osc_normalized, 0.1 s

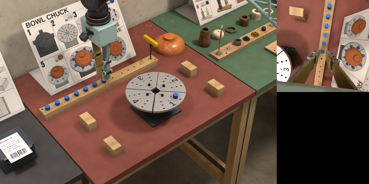R 792 458 78, 0 0 -100, 99 17 0, 29. Camera -531 977 1192, 67 -34 -65, -47 -88 -3

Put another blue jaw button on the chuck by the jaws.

[-0.002, 0.003, -0.029, 0.000, 0.000, 0.000, 0.67]
